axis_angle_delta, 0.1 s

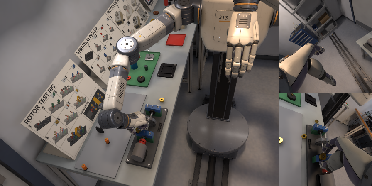R 563 -350 99, 0 1 -100, -85 53 0, 33, tips 15 22 124, 24 71 125, 7 70 125, -10 40 66, -21 39 60. L 508 -7 487, 0 0 -100, -100 0 0, 96, tips 15 12 123, 21 -106 124, 4 -106 125, -13 -107 122, -28 -104 102. Base. Camera 1068 -37 948, -61 -32 -73, -30 94 -16

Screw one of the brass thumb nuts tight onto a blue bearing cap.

right position: 0.0 0.0 -0.1; rotation: -0.95 0.10 -0.31 0.3; gripper: 2.9; thumb: 0.0 0.3 0.0; index: 0.0 -0.3 0.0; middle: 0.0 -0.3 0.0; ring: 0.0 0.0 0.0; little: 0.0 0.0 0.0
left position: 0.0 0.0 0.0
base: 0.0 0.0 0.0
